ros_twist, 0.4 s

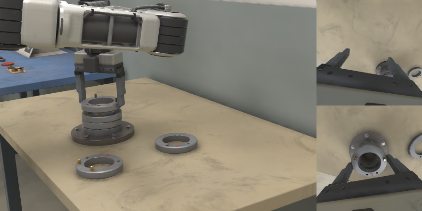R 358 9 92, -1 0 -100, 48 -88 0, 99. L 470 217 168, 0 0 -100, 27 -96 0, 110. Base. Camera -257 -1039 420, 58 77 -28, 79 -61 -4

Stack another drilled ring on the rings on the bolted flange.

right_twist: {linear: {x: -0.001, y: -0.001, z: -0.013}, angular: {x: 0.00, y: 0.00, z: 0.00}}
right_gripper: {position: 0.089}
left_twist: {linear: {x: 0.000, y: 0.000, z: 0.000}, angular: {x: 0.00, y: 0.00, z: 0.00}}
left_gripper: {position: 0.110}
cmd_vel: {linear: {x: 0.000, y: 0.000}, angular: {z: 0.000}}
